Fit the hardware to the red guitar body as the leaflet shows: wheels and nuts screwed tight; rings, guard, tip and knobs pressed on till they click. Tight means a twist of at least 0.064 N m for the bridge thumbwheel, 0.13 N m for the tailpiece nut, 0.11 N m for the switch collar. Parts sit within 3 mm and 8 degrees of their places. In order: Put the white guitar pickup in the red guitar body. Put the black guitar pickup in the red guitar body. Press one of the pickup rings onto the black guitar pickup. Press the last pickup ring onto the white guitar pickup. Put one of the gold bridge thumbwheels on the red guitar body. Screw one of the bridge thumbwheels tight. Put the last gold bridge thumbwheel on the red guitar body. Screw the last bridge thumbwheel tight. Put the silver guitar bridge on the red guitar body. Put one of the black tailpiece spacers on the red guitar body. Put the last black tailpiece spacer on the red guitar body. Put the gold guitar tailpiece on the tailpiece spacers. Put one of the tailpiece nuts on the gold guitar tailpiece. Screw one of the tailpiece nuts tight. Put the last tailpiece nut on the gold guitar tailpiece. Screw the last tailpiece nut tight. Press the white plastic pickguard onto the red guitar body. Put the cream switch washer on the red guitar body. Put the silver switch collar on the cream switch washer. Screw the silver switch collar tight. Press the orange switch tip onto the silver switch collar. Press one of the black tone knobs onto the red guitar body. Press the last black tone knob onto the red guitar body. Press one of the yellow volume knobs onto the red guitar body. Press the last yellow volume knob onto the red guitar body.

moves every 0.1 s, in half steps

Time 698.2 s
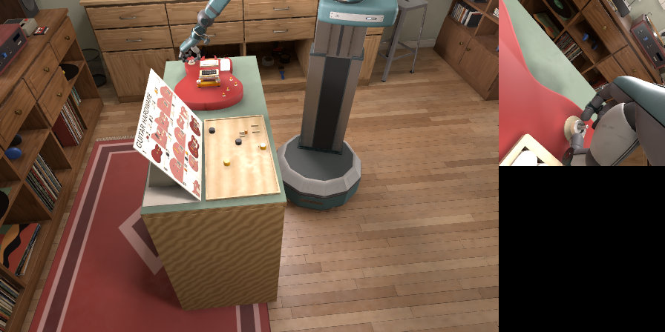C547 R428711629507599513400508494012t517528607i518566608m507544571e518598619

hold
hold
R502502507496510504500m500500501
R504504517491518510500
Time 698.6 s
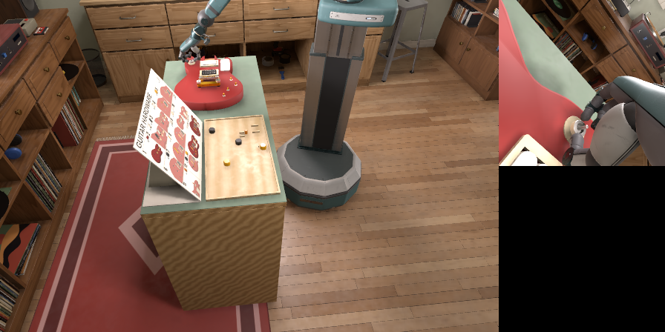C547 R428711629506599512400506496012t517528607i518566608m507544574e519598619

R504506520489520512500
R502504515491518510500
hold
R502500504
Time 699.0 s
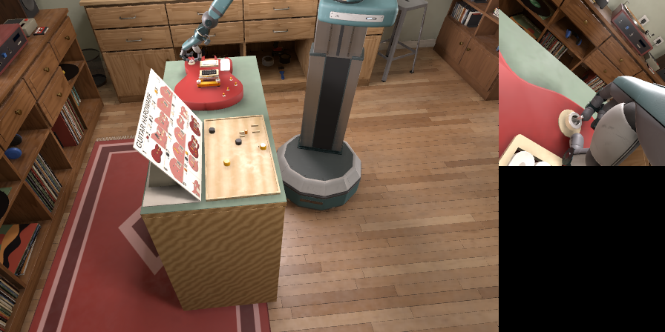C547 R428712632500600505400500508012t517528607i518566608m507544574e519597621

R501500501500500500500
hold
R497500500
R487500502
R479502502
